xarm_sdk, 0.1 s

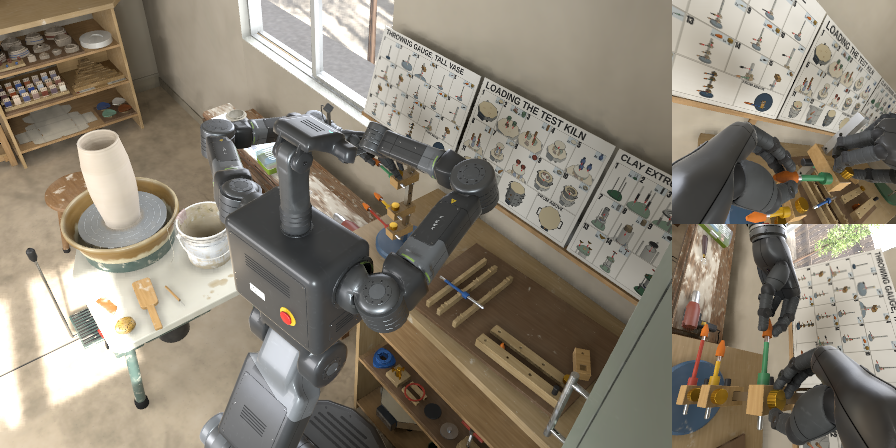R 472 109 313, 32 -33 -89, 72 69 0, 19, tips 15 30 124, 24 65 125, 7 63 125, -10 43 56, -22 42 51. L 502 217 284, -24 -91 -34, -97 26 0, 8, tips 15 -35 124, 23 -58 125, 6 -59 125, -10 -43 56, -22 -42 51. Base. Camera -604 -685 1315, 53 51 -67, 69 -72 0
right.set_servo_cartesian([472.4, 108.8, 313.2, 179.9, 27.0, 133.8])
right.set_gripper_position(167)
right.move_thumb(15.2, 30.1, 123.9)
right.move_index(24.2, 64.6, 124.7)
right.move_middle(6.5, 63.3, 124.9)
right.move_ring(-10.5, 42.9, 55.9)
right.move_little(-21.9, 41.6, 51.2)
left.set_servo_cartesian([501.6, 217.3, 283.9, -179.8, -70.0, -105.1])
left.set_gripper_position(71)
left.move_thumb(14.6, -35.2, 124.5)
left.move_index(23.0, -57.7, 124.9)
left.move_middle(5.8, -58.8, 125.4)
left.move_ring(-10.1, -42.8, 56.0)
left.move_little(-21.9, -41.9, 51.0)
base.move(0.0, 0.0, 0.0)

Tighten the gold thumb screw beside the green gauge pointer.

right.set_servo_cartesian([472.3, 108.6, 313.0, 180.2, 27.0, 134.1])
right.set_gripper_position(35)
right.move_thumb(15.1, 37.5, 121.8)
right.move_index(23.2, 59.6, 123.7)
right.move_middle(6.5, 57.3, 122.9)
right.move_ring(-10.7, 43.3, 55.7)
right.move_little(-21.2, 40.7, 52.0)
left.set_servo_cartesian([501.7, 217.1, 284.0, -179.8, -69.9, -105.1])
left.set_gripper_position(0)
left.move_thumb(14.7, -44.4, 121.7)
left.move_index(22.3, -54.6, 123.8)
left.move_middle(5.8, -53.1, 122.8)
left.move_ring(-10.2, -43.0, 56.4)
left.move_little(-21.5, -42.0, 51.0)
base.move(0.0, 0.1, 0.0)
